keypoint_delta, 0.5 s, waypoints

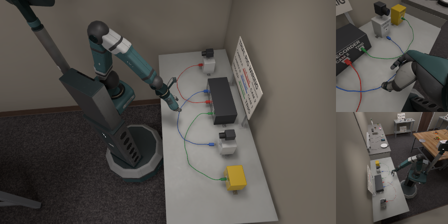R -1 1027 711, 34 82 46, 28 38 -88, 31, tips 15 15 125, 15 79 126, 7 43 74. Base. Camera 2024, -5 84 54, 100 6 0

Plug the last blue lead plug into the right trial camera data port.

R500500500499498503501502495m500500500 B632494443
